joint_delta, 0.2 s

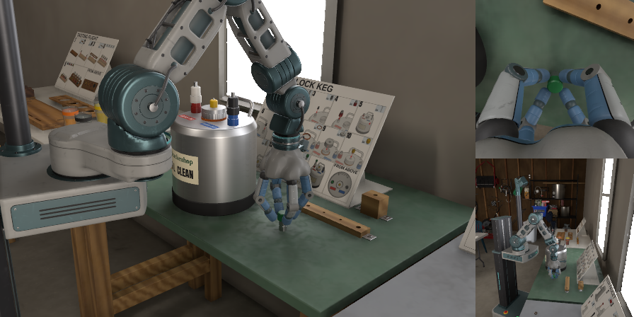R joints 62 -70 33 122 0 26 108, 463 -99 42, 0 0 -100, -17 -98 0, 30, tips 0 -24 157, 23 0 157, 0 24 157, -23 0 157. Torso joints 593. Base. Camera -64 -1020 554, 39 86 -34, 91 -41 1

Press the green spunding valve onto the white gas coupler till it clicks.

R501499503503500493500493t500504500i496500500m500496500r505500500 B500500500
